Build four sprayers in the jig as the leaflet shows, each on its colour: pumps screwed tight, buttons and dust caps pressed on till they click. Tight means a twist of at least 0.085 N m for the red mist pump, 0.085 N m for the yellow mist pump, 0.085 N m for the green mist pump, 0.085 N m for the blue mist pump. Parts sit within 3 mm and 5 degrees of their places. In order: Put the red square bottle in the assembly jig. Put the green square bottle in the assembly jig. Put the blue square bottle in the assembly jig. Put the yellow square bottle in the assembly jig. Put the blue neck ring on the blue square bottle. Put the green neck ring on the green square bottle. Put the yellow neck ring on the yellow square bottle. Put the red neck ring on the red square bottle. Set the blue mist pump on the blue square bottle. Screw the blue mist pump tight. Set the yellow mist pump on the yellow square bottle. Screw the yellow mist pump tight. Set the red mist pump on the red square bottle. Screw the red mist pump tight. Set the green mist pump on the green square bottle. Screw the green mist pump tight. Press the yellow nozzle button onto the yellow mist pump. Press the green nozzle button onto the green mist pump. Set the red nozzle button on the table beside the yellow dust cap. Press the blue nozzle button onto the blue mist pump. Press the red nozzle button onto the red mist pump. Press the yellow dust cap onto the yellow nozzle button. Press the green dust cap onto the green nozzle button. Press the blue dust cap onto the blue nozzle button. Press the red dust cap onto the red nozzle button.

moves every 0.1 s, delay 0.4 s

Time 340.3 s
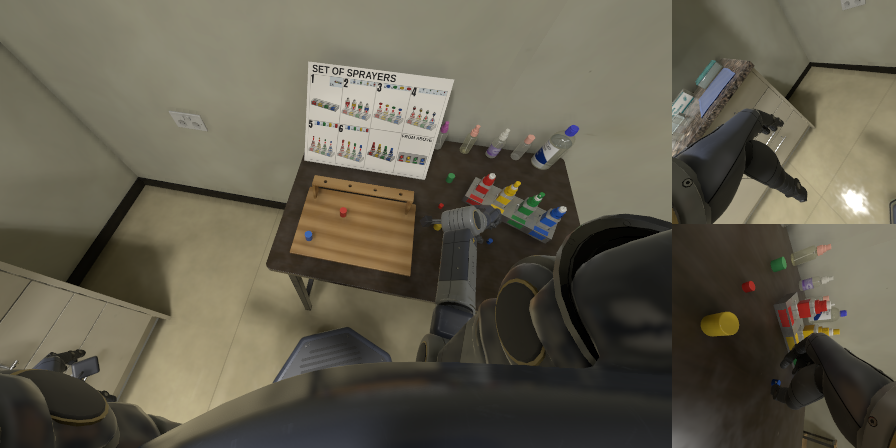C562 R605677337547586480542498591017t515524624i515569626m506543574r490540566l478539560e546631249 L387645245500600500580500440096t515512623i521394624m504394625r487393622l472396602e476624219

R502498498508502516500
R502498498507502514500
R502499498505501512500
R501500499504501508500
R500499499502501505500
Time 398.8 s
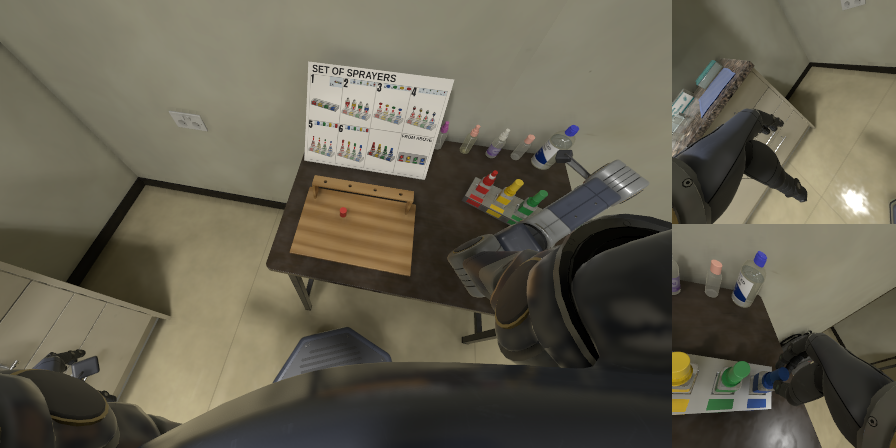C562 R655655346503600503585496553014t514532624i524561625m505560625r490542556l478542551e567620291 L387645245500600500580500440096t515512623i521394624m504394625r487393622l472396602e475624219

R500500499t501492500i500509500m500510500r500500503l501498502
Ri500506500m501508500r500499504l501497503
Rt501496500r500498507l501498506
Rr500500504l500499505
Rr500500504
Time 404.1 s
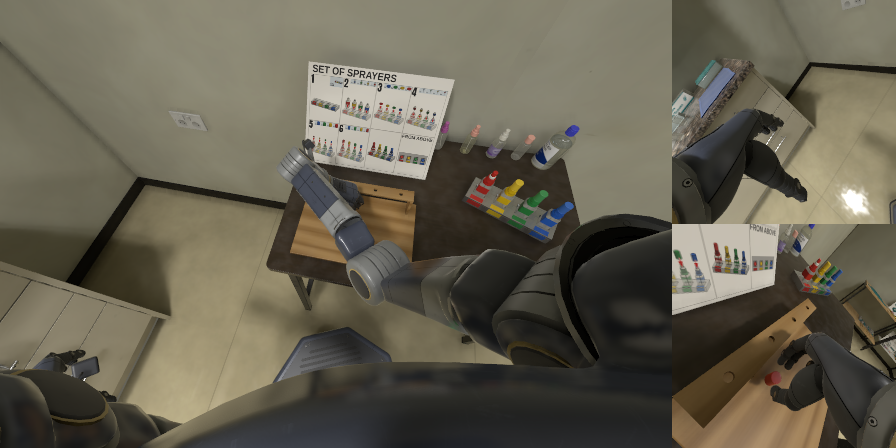C562 R505672355500600501600500509033t515523624i523571625m506571625r490540566l478539559e519618286 L387645244500600500580500440096t515512623i521394624m504394625r487393622l472396602e476624219

R501514500
R501510500
R501505499t500504500i501497500m500497500
R501502499t500511500i501490500m500489500
Rt500503500i500497500m500497500
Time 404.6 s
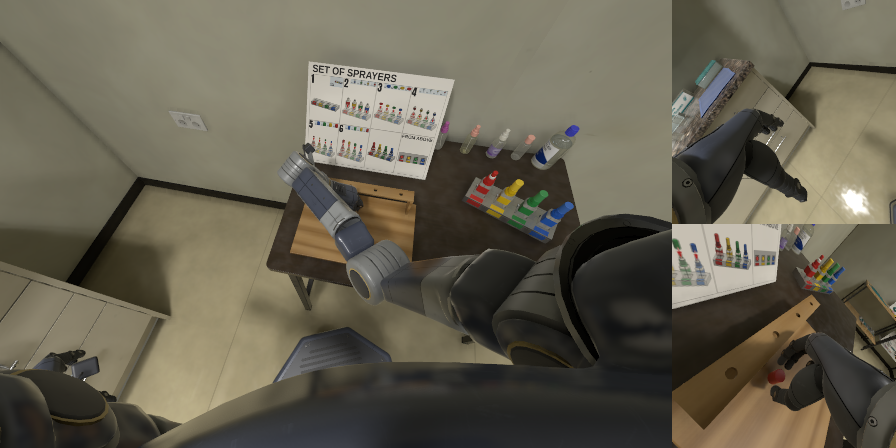C562 R505677355500600501600500509033t515523624i523571625m506571625r490540566l478539559e519617287 L387645245500600500580500440096t515512623i521394624m504394625r487393622l472396602e476624219

Rt501511497i499496499m500495498r500500499l501500499
R501499499500499500500t500501500i500498500m500497500r499500500l501500500
Rt500502501m500497501
Rt499495501m500503501l500500501
Rt500502500m500499500
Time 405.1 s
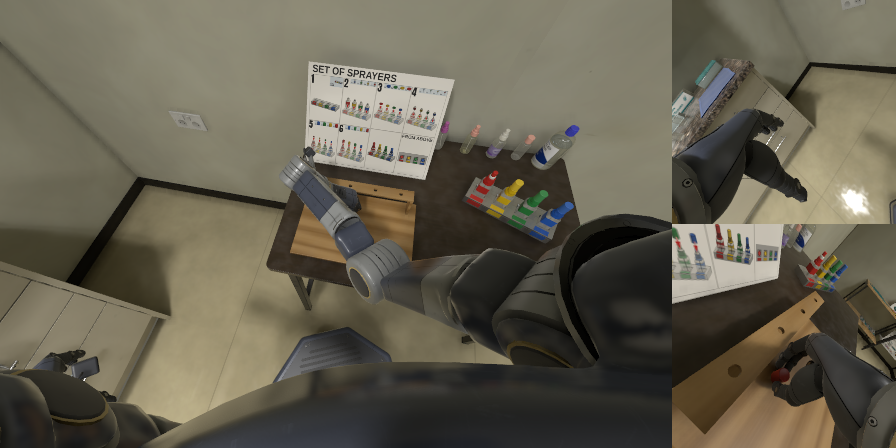C562 R505678355500600501600500509021t515530624i524565625m506565624r490540566l478539559e519617287 L387645244500600500580500440096t515512623i521394624m504394625r487393622l472396602e476624219

Rt502518494i498493498m499491497r500500498l500500499
R501499500t504533487i497485495m499482493r501500497l501500497
R501494499t500502500i499499500m500499500r501500500l501500500
R500486499t501516494i499491497m500492496r500500499l500500499
R500473498t502530486i498484493m500485492r500501498l500501498
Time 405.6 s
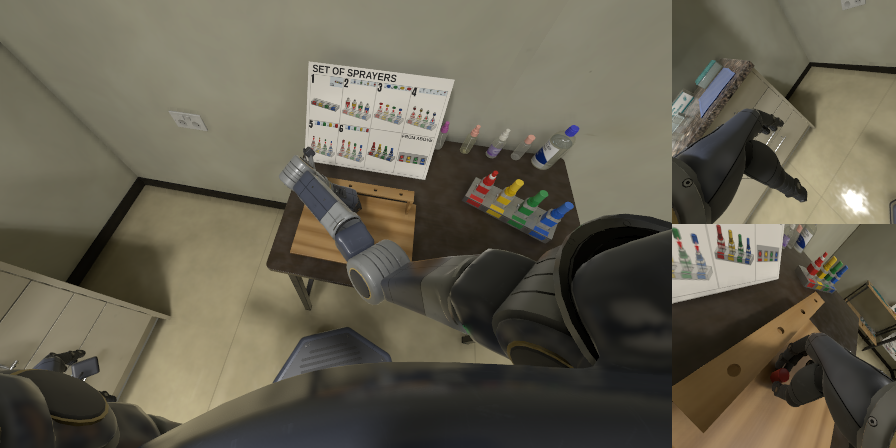C562 R505678355500600501600500510016t515532624i524562625m506563625r490540566l479539559e519618287 L387645244500600500580500440096t515512623i521394624m504394625r487393622l472396602e476624219

R502463498t503533484i497483493m499483491r500500497l501500497
R510460500500497500500t502531486i497484494m499484493r500500497l501501498
R520462503500494500500t503530487r500500497l501501498
R533468506500492499500t502528487l500500498
R542475507500491499500t502526489i498486495m501486494r500500497l500500498
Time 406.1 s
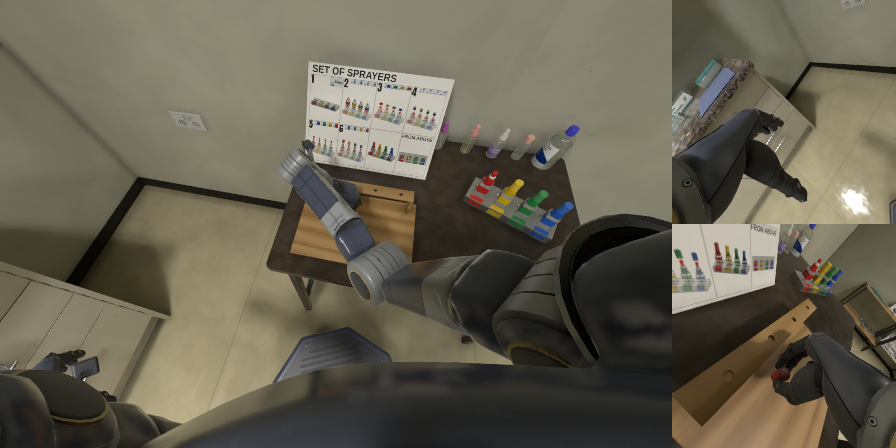C562 R505667355500600501600500510012t516534623i524560624m506563625r490541563l479540556e520618286 L387645244500600500580500440096t515512623i521394624m504394625r487393622l472396602e476624219

R547482507500490500500t501523491i498488496m501487495r500501497l500500498
R549487507500489500500t501520492i498489496m501488495l500501498
R550489506500489499500t500518494i498490497m500490496
R551490507501489499500t500516494i498492497m500491496r499501498l500501499
R551492507501490499500t500515495l500501499
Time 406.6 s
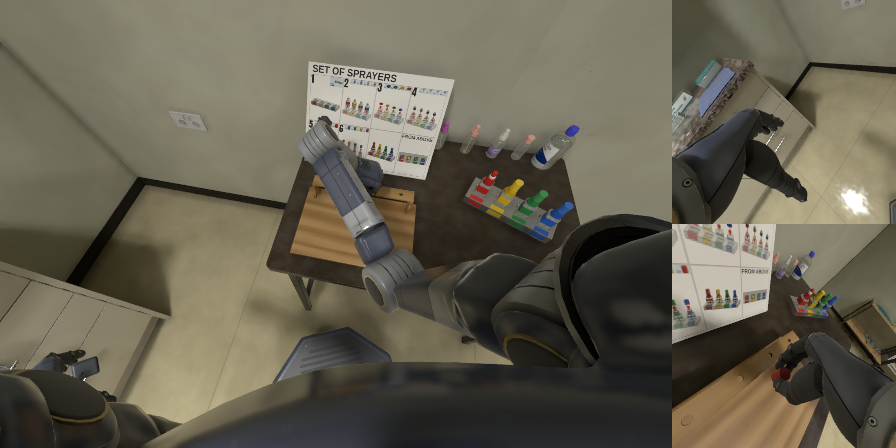C562 R523651358500600501597500525012t516534624i524561625m506563625r490540559l479540553e529623283 L387645244500600500580500440096t515512623i521394624m504394625r487393622l472396602e476624219

R550493507500490499500t501514495i498494498
R550494507500489499500r500501499
R551494508501489499500t501517494i499492498m500490496
R551494508501489499500t502520493i499491497m500489495
R551493507501490500500t502521492i498490497m499488495r500501500
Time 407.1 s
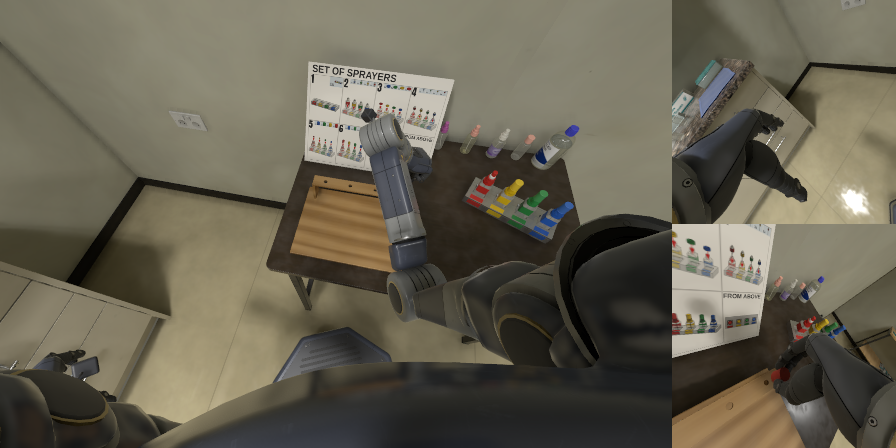C562 R551646363500600501590499544013t514533624i524560625m506563625r490542556l478542551e539627279 L387645245500600500580500440096t515512623i521394624m504394625r487393622l472396602e476624219

R551492506501490500500
R550492506501489499500t502520493i498491497m499489495
R549493507501489499500
R549494507501489499500
R548497508500490499500t502518494
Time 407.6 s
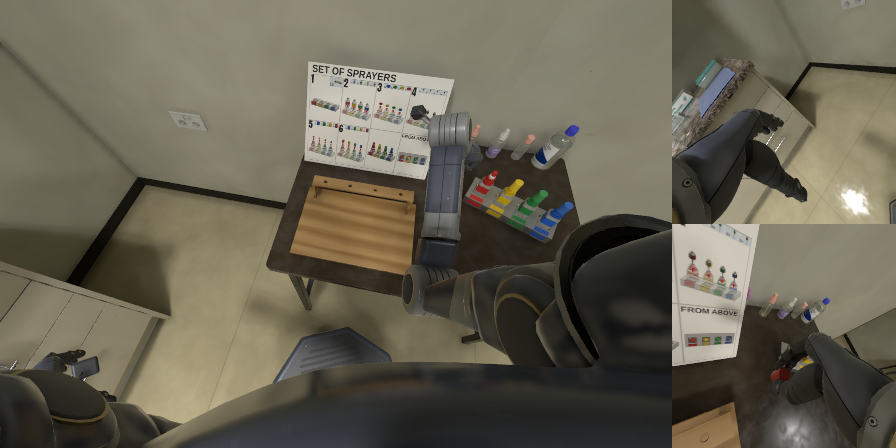C562 R580643368500600502579499562013t515534624i524560625m506562625r490543556l478542551e545626281 L387645245500600500580500440096t515512623i521394624m504394625r487393622l472396602e476624219

R546502508500490499500i498492497m500490496
R538509506501492499500t501517494
R527514504501495500500m500491496
R513514502
R503511500
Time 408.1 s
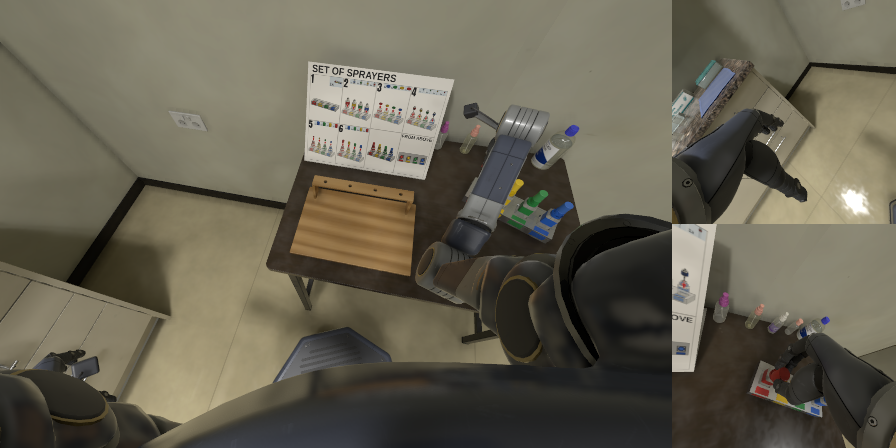C562 R607641373501600502564498577013t515533624i524560625m506562625r490543556l478542551e554622290 L387645245500600500580500440096t515512623i521394624m504394625r487393622l472396602e475624219

R499506498t502519494m500490496
hold
hold
hold
Rt501517494m500491496
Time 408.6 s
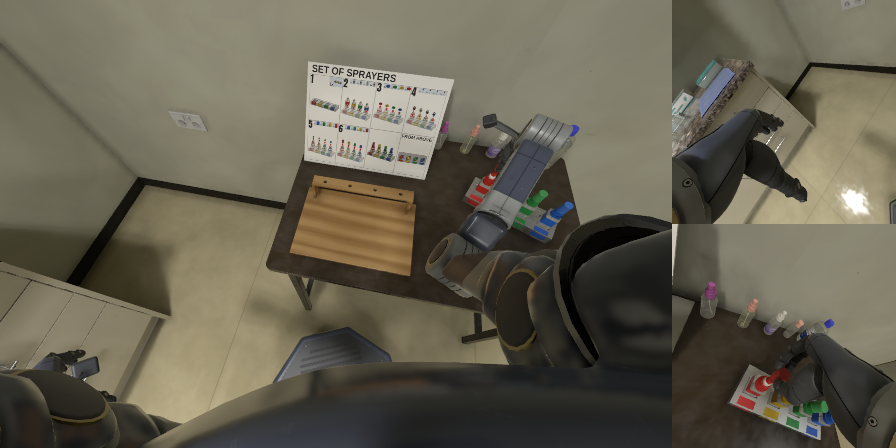C562 R614648374501600503561497579013t515533624i524560625m506562625r490543556l478542551e557622291 L387645244500600500580500440096t515512623i521394624m504394625r487393622l472396602e475624219

Rt501516494
R499499499t501515495i499493498
Rt501514495m500492497
Rt501515495
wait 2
R499500499
R498500498
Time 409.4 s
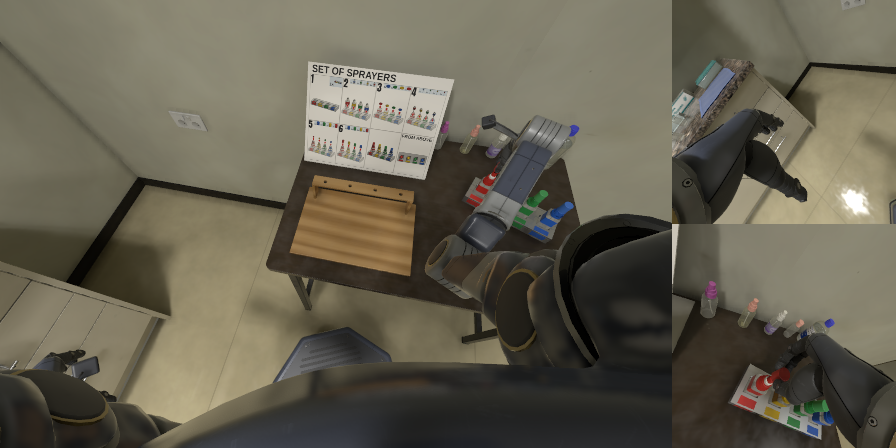C562 R614648374501600503561497579013t515533624i524560625m506562625r490543556l478542551e556622291 L387645245500600500580500440096t515512623i521394624m504394625r487393622l472396602e475624219

R498501498
R499503499
R500504500
R500505499
R500505499
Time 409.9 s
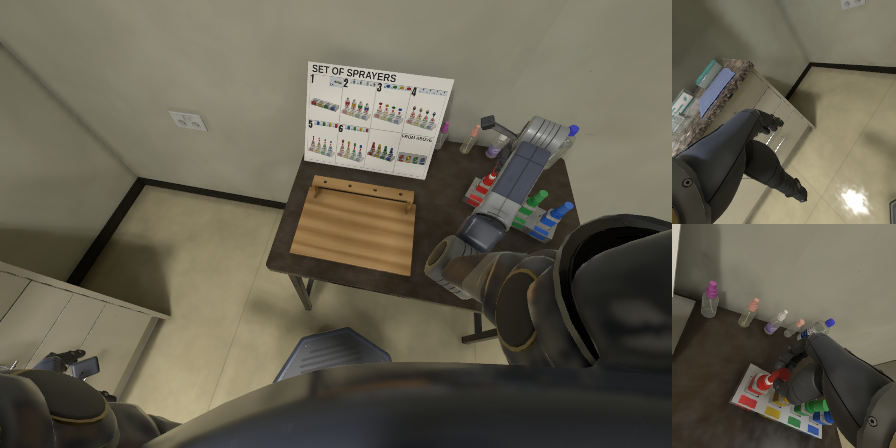C562 R613648374501600503561497579013t515533624i524560625m506562625r490543556l478542551e556622290 L387645245500600500580500440096t515512623i521394624m504394625r487393622l472396602e475624219

R500505499
R500504499
R500505499
R500505499
R500505499
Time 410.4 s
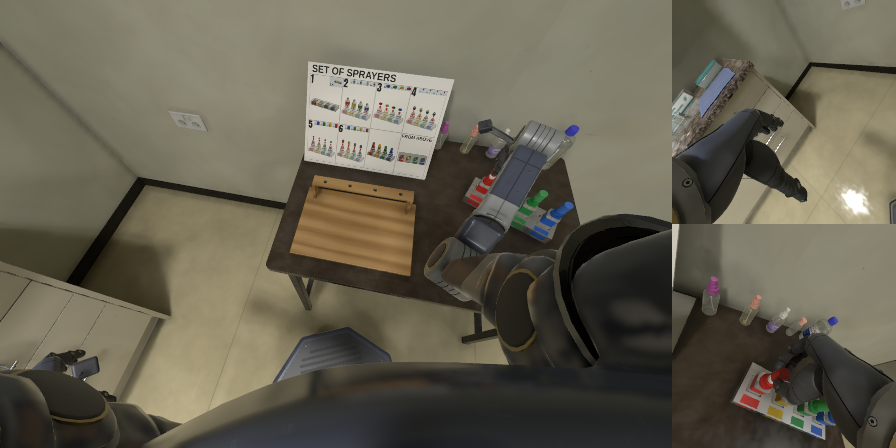C562 R613651374501600503561497579013t515533624i524560625m506562625r490543556l478542551e556622290 L387645245500600500580500440096t515512623i521394624m504394625r487393622l472396602e475624219

R500504499
R500504499
R499504499
R499505498
R499507498
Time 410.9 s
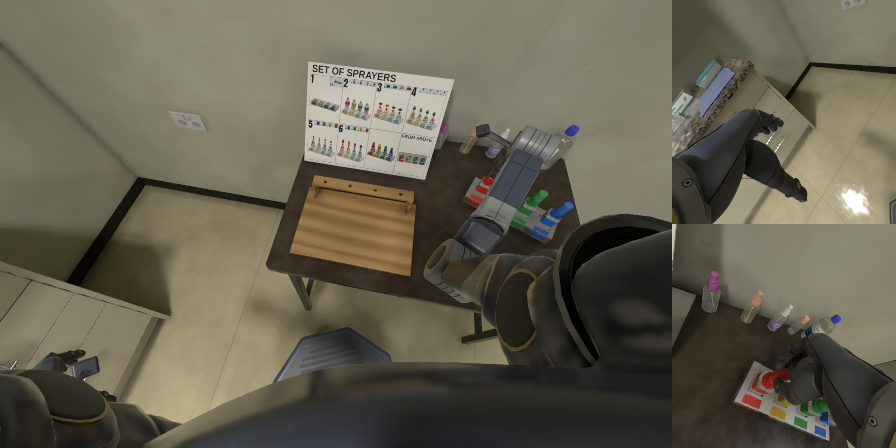C562 R614654374501600503561497579013t515533624i524560625m506562625r490543556l478542551e556623289 L387645245500600500580500440096t515512623i521394624m504394625r487393622l472396602e475624219

R500509499
R500511499i498492497m500491496
R499512498499500500500t501516494
R501500500500500500500t502519493i498491497m500490496
Rt502522492
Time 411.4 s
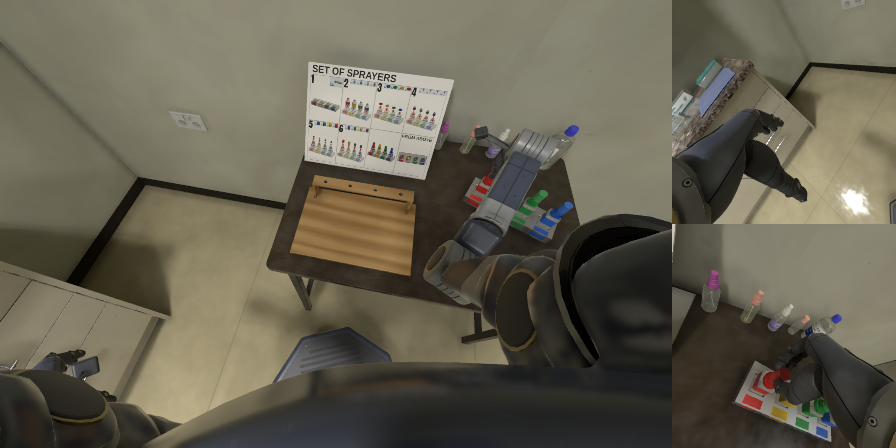C562 R614656375501600504561496579013t515533624i524560625m506562625r490543556l478542551e556623289 L387645245500600500580500440096t515512623i521394624m504394625r487393622l472396602e476624219

hold
hold
hold
hold
hold
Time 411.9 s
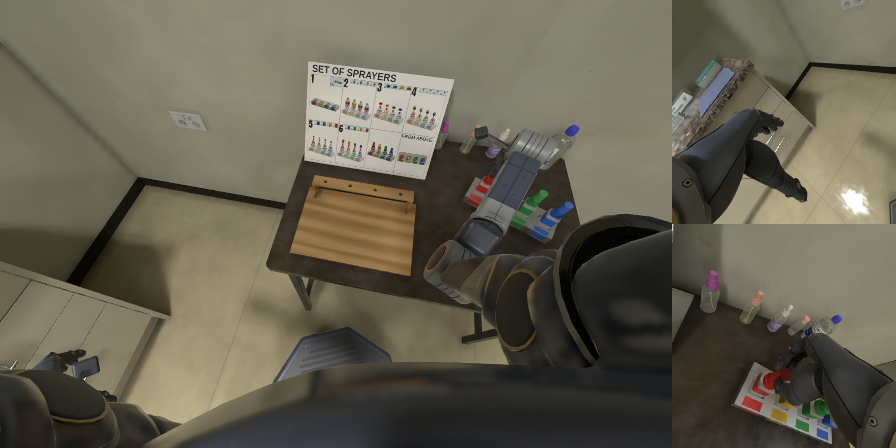C562 R614655375502600504561496579013t515533624i524560625m506562625r490543556l478542551e556623289 L387645245500600500580500440096t515512623i521394624m504394625r487393622l472396602e475624219

Rt502519493
Rt501509498i499496499m500496499
Rt500499500i500501500m500501500
Rt500498500i500502500m500502500
Rt500497500i500503500m500503500
Rt500497500i500504500m500504500
Rt500492500i500509500m500508500r500499502l500499501
Rm500506500r500500504l501498505
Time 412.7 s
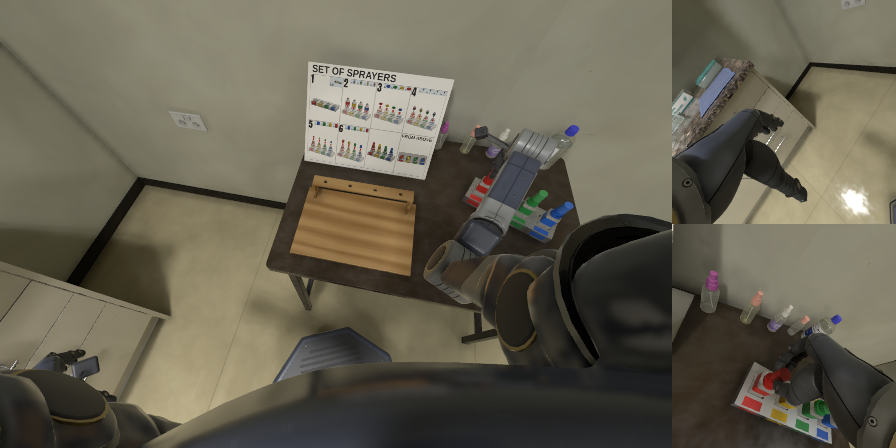C562 R614655375502600504561496579016t515531624i524561625m505563625r490543556l478542551e556623289 L387645245500600500580500440096t515512623i521394624m504394625r487393622l472396602e476624219

Rm501504500r500499504l500499504
Rr500497505l500499503
Rr500497504l501498503
Rr500499504l501498503
R499498500r500501503
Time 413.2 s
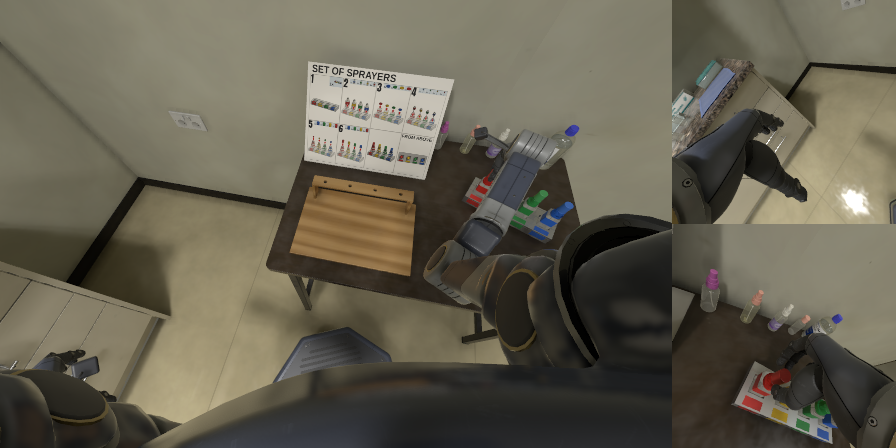C562 R614656374501600504561496579033t514523624i524570625m506571625r490543559l479540554e556623288 L387645245500600500580500440096t515512623i521394624m504394625r487393622l472396602e475624219

R499494500r500500502l500500502
R500488499t501499500i500501500m500501500r500500502
R501480495500501500500
R503474489t500498500i500503500m500502500l500501501
R507474475500503500500t500497500m500503500
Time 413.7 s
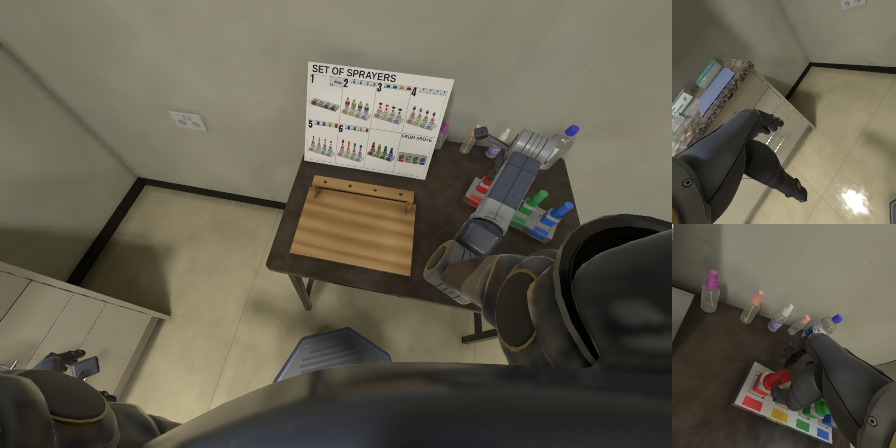C562 R614655375501600504561496579034t514522624i524571625m506571625r490540565l479538558e556623289 L387645245500600500580500440096t515512623i521394624m504394625r487393622l472396602e475624219

R512478459500506501500
R516484452499507501500t500496500i500503500m500504500
R518489451499508501500t500498500m500502500
R518493450499508501500t500495500i500505500m500504500
R518496449499508501500t500498500i500502500m500501500
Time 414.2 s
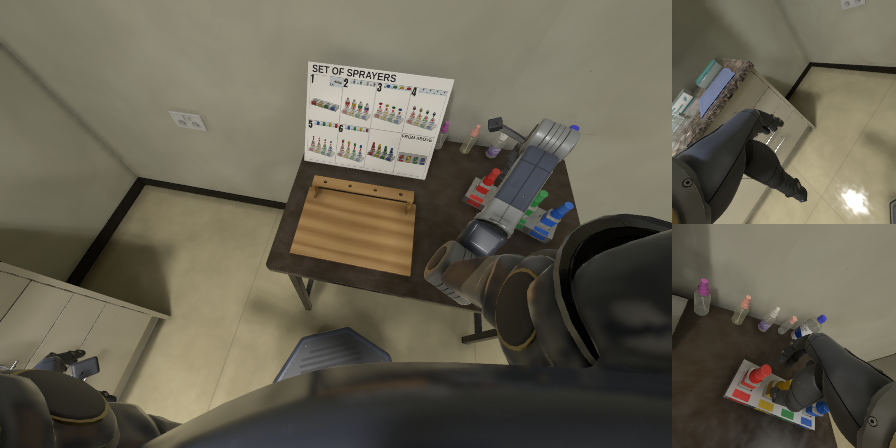C562 R617643364501600504565496576039t515520624i524574625m507574625r490540566l478539560e556624286 L387645244500600500580500440096t515512623i521394624m504394625r487393622l472396602e476624219

R518497448499508501500t500495500i500505500m500505500
R519497447499507501500t500499500i500501500m500502500
R518498451499507500500t500495500i500505500m500505500
R515499458499506500500t500499500i500501500m500501500
R510499469499504500500t500496500i500504500m500504500
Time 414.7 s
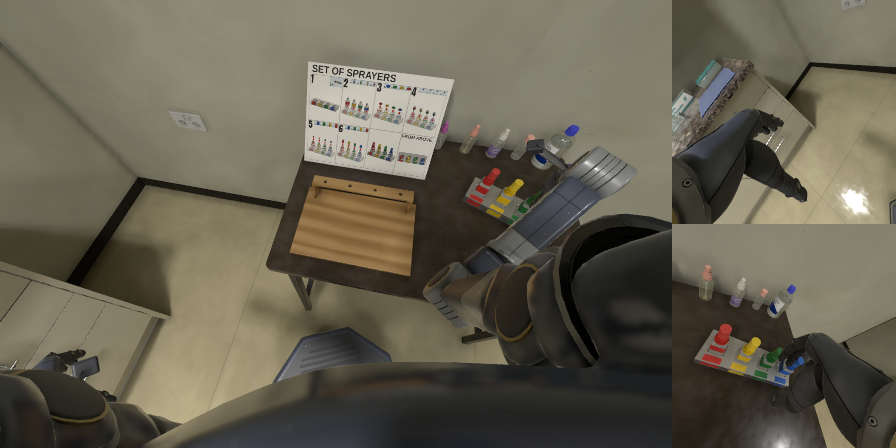C562 R627639337500600503576498565048t515515624i524578625m507578625r490540566l478539560e555628277 L387645245500600500580500440096t515512623i521394624m504394625r487393622l472396602e475624219

R507499480500503500500
R504499489500502500500
hold
hold
hold
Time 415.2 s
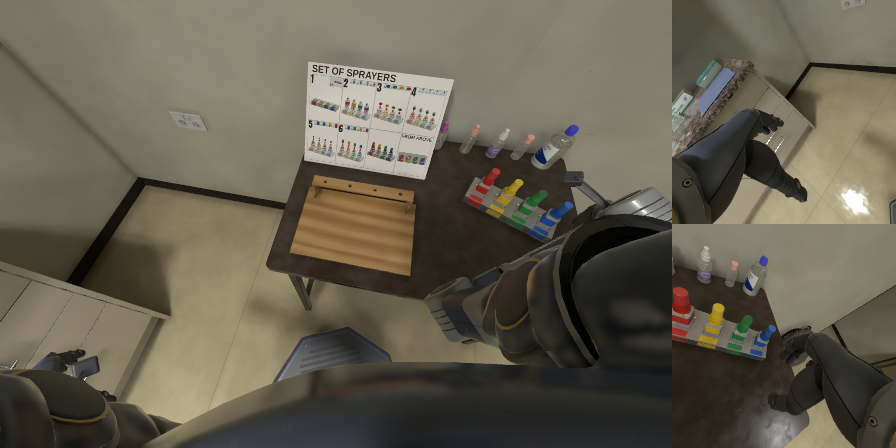C562 R635639317500600502582499558058t515511624i524583625m507584625r490540566l478539560e555629273 L387645245500600500580500440096t515512623i521394624m504394625r487393622l472396602e475624219

hold
hold
hold
hold
hold
